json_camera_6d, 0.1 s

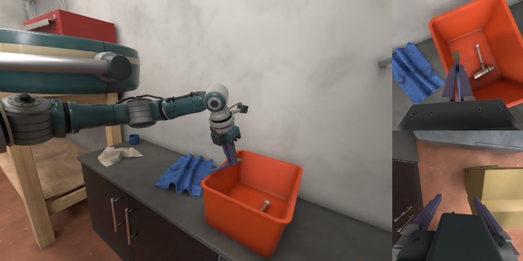R -238 272 148, -5 95 31, -57 23 -79, 80. L 117 97 570, 28 79 54, 62 28 -73, 8. Camera 433, 5 -95 -31
{"right": {"position": [-0.238, 0.272, 0.148], "rotation": [0.818, 0.217, -0.533, -0.573, 0.231, -0.786], "gripper": 0.080}, "left": {"position": [0.117, 0.097, 0.570], "rotation": [0.729, -0.546, 0.414, 0.623, 0.277, -0.732], "gripper": 0.008}}

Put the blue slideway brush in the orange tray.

{"right": {"position": [-0.238, 0.272, 0.148], "rotation": [0.818, 0.218, -0.533, -0.573, 0.231, -0.786], "gripper": 0.080}, "left": {"position": [0.157, 0.108, 0.548], "rotation": [0.816, -0.512, 0.269, 0.463, 0.299, -0.835], "gripper": 0.000}}
